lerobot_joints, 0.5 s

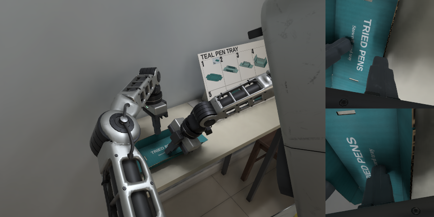R joints 120 16 -123 104 99 -34 -18, 460 46 17, 30 43 -85, -91 -14 -39, 0. L joints 107 4 -114 45 126 -95 -45, 536 59 54, -20 -3 -98, 97 13 -20, 0. Torso joints 230. Base. Camera 38 241 529, 76 -31 -58, -39 -92 -1
{"right_j1.pos": 120.0, "right_j2.pos": 15.7, "right_j3.pos": -122.9, "right_j4.pos": 103.7, "right_j5.pos": 98.8, "right_j6.pos": -33.7, "right_j7.pos": -18.4, "right_grip.pos": 0, "left_j1.pos": 107.2, "left_j2.pos": 3.9, "left_j3.pos": -113.9, "left_j4.pos": 45.3, "left_j5.pos": 126.3, "left_j6.pos": -95.1, "left_j7.pos": -45.4, "left_grip.pos": 0, "t1.pos": 229.9, "forward.pos": 0.0, "left.pos": 0.0, "turn_left.pos": 0.0}

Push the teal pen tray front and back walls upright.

{"right_j1.pos": 118.9, "right_j2.pos": 15.0, "right_j3.pos": -123.6, "right_j4.pos": 103.2, "right_j5.pos": 98.3, "right_j6.pos": -33.2, "right_j7.pos": -18.1, "right_grip.pos": 0, "left_j1.pos": 109.6, "left_j2.pos": 19.3, "left_j3.pos": -112.6, "left_j4.pos": 62.5, "left_j5.pos": 128.6, "left_j6.pos": -88.8, "left_j7.pos": -43.8, "left_grip.pos": 73, "t1.pos": 229.6, "forward.pos": -0.1, "left.pos": 0.0, "turn_left.pos": 0.0}
